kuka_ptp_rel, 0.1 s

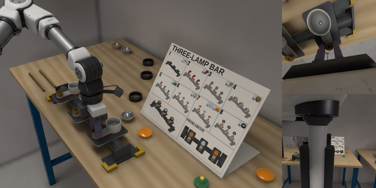R joints -48 106 98 135 84 72 -78, 561 -111 83, -1 -3 -100, -11 -99 3, 26. Torso joints 683. Base. Camera 233 -810 711, 50 68 -54, 80 -59 -1

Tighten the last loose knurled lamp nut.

PTP_REL {A1 -0.08, A2 -0.43, A3 -0.19, A4 0.04, A5 0.25, A6 0.38, A7 11.55}
GRIP(0.0)
